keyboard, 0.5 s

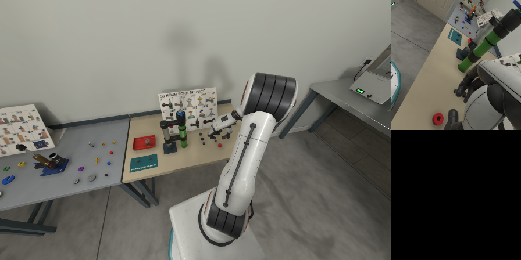R 154 680 542, -1 100 0, -100 -1 -3, 19, tips 24 38 155, 25 95 157, 8 62 106, -14 57 94, -31 55 84. Base. Head -23 48. Camera 1521, 0 74 67, 100 0 0

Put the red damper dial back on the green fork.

> d16 f56 s1
